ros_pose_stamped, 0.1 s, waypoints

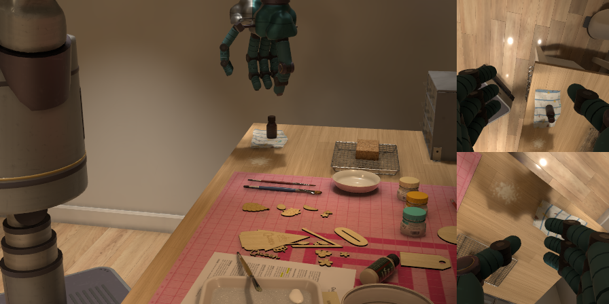R 715 -178 213, 3 7 -100, 18 98 7, 43, tips 0 -37 232, 37 34 235, 0 34 235, -37 33 234. L 849 137 205, -1 -1 -100, 82 -57 0, 130, tips 0 81 232, 37 -77 235, 0 -77 235, -37 -78 235. Camera -306 -1576 558, 50 81 -31, 85 -53 -1
right_pose: {position: {x: 0.7147, y: -0.1777, z: 0.2134}, orientation: {x: 0.088, y: 0.995, z: 0.034, w: 0.014}}
right_gripper: {position: 0.0426}
right_thumb: {thumb_x: 0.0000, thumb_y: -0.0372, thumb_z: 0.2318}
right_index: {index_x: 0.0368, index_y: 0.0336, index_z: 0.2345}
right_middle: {middle_x: 0.0000, middle_y: 0.0337, middle_z: 0.2345}
right_ring: {ring_x: -0.0368, ring_y: 0.0334, ring_z: 0.2344}
left_pose: {position: {x: 0.8489, y: 0.1373, z: 0.2051}, orientation: {x: 0.887, y: 0.462, z: -0.006, w: 0.002}}
left_gripper: {position: 0.1297}
left_thumb: {thumb_x: 0.0000, thumb_y: 0.0806, thumb_z: 0.2319}
left_index: {index_x: 0.0368, index_y: -0.0774, index_z: 0.2347}
left_middle: {middle_x: 0.0000, middle_y: -0.0774, middle_z: 0.2347}
left_ring: {ring_x: -0.0368, ring_y: -0.0777, ring_z: 0.2346}

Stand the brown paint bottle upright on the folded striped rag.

right_pose: {position: {x: 0.7036, y: -0.1936, z: 0.2186}, orientation: {x: 0.085, y: 0.996, z: 0.033, w: 0.001}}
right_gripper: {position: 0.0421}
right_thumb: {thumb_x: 0.0000, thumb_y: -0.0367, thumb_z: 0.2317}
right_index: {index_x: 0.0369, index_y: 0.0331, index_z: 0.2346}
right_middle: {middle_x: 0.0000, middle_y: 0.0343, middle_z: 0.2344}
right_ring: {ring_x: -0.0369, ring_y: 0.0330, ring_z: 0.2342}
left_pose: {position: {x: 0.8491, y: 0.1372, z: 0.2049}, orientation: {x: 0.887, y: 0.462, z: -0.007, w: 0.000}}
left_gripper: {position: 0.1303}
left_thumb: {thumb_x: 0.0000, thumb_y: 0.0809, thumb_z: 0.2319}
left_index: {index_x: 0.0369, index_y: -0.0778, index_z: 0.2349}
left_middle: {middle_x: 0.0000, middle_y: -0.0778, middle_z: 0.2347}
left_ring: {ring_x: -0.0369, ring_y: -0.0776, ring_z: 0.2349}
